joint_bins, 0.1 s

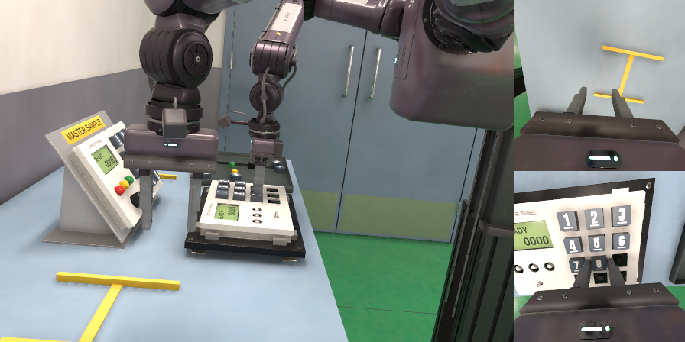R joints 101 15 -123 107 -58 1 -10, 392 -41 71, 0 0 -100, 17 -98 0, 30. L joints 115 69 -125 103 -76 6 -133, 445 383 150, 0 0 -100, 97 26 0, 46. Torso joints 779. Base. Camera 263 893 378, 14 -95 -27, -98 -17 9

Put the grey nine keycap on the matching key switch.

130 129 129 129 127 129 129 69 128 128 128 128 128 128 128 107 128 128 128 128
